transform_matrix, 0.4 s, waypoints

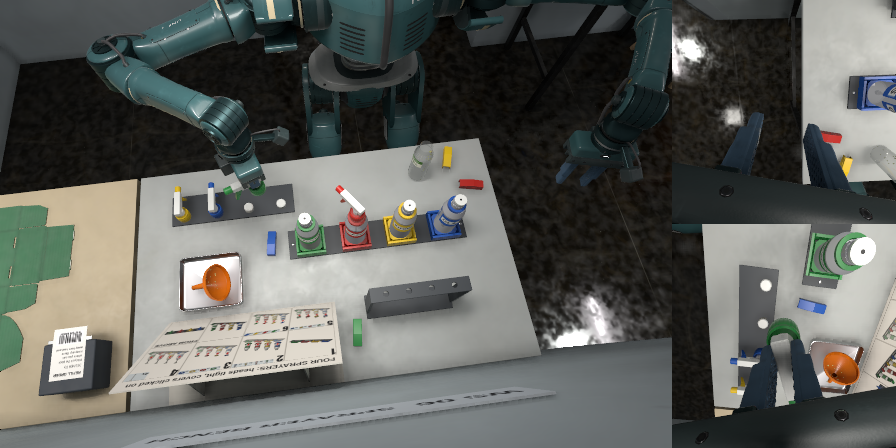R 349 -308 267, 0 0 -100, 94 34 0, 15. L 434 375 254, 14 -4 -99, -26 -97 0, 40. Base. Camera 749 -167 1021, -34 3 -94, 13 99 -1
right matrix: -0.345 0.939 -0.005 0.349 0.939 0.345 0.002 -0.308 0.003 -0.004 -1.000 0.267; gripper: 0.015
left matrix: 0.957 -0.256 0.136 0.434 -0.253 -0.967 -0.035 0.375 0.140 -0.001 -0.990 0.254; gripper: 0.040
base: 0.000 0.000 0.000

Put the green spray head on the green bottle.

right matrix: -0.743 0.670 0.002 0.373 0.670 0.743 -0.001 -0.277 -0.002 0.001 -1.000 0.280; gripper: 0.009
left matrix: 0.957 -0.256 0.136 0.434 -0.253 -0.967 -0.036 0.374 0.141 0.000 -0.990 0.254
